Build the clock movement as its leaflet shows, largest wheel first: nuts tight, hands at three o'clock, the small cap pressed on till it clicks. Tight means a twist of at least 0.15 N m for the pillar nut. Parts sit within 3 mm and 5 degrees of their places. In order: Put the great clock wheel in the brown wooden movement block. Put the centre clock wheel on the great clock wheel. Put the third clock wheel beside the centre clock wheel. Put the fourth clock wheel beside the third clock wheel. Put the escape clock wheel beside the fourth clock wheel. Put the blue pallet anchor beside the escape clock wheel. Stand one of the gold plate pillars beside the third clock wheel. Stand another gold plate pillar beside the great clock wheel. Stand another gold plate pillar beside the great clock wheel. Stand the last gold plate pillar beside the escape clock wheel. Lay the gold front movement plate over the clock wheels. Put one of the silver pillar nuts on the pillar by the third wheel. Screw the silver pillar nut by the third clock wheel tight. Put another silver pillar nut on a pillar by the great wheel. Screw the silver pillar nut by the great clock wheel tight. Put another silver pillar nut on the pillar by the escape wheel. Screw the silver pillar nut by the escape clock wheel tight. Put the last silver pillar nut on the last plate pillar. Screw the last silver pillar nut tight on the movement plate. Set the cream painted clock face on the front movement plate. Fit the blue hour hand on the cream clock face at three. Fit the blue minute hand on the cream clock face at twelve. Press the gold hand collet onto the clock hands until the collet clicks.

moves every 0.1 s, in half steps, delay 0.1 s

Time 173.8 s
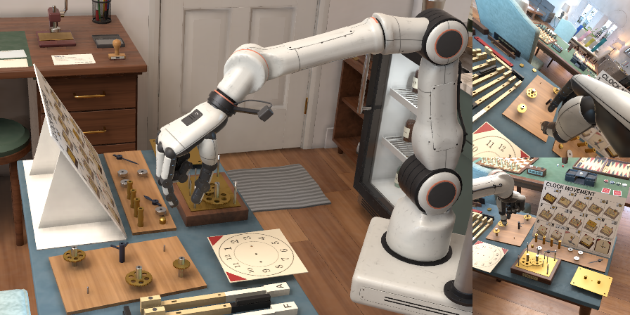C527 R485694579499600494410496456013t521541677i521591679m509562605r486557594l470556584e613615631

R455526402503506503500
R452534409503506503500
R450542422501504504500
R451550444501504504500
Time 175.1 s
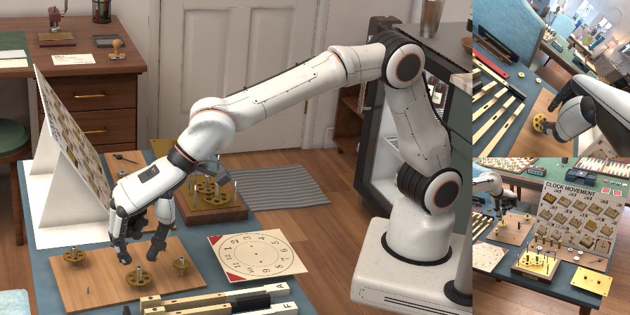C527 R466710552495600498408495462013t521541677i521591679m509562605r486557594l470556584e588624616

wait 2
R501504504
R500514506
R499522504
R500524502
R502522501
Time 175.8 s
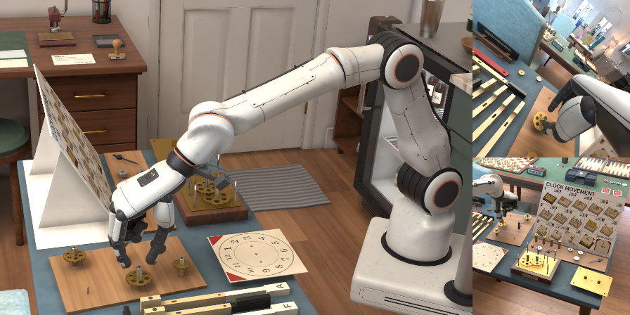C527 R466713552496600498408495462013t521541677i521591679m509562605r486557594l470556584e588625616

R502516501
R502508501
hold
hold
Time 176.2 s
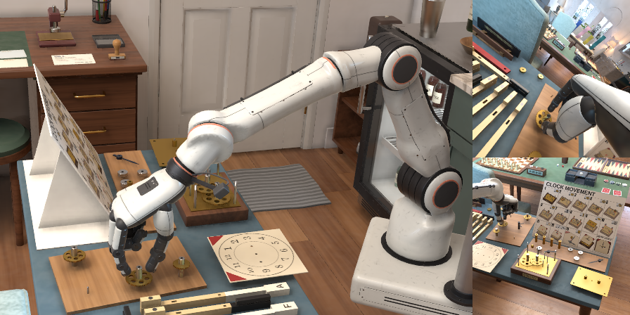C527 R466717552496600498408495462013t521541677i521591679m509562605r486557594l470556584e587625615

hold
Rt500506500i501493500
hold
Rt500506500i501493500
Rt500505500i501493500
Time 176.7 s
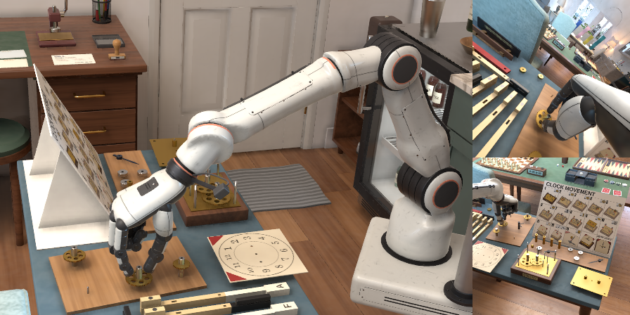C527 R466717552495600498408495462005t521547677i522585679m509562605r486557594l470556584e587625615

Rt500505500i501493500
Rt500505500i501493500
Rt500502499i500497499
Rt501505498i501493497m500500498r500500498l500500499
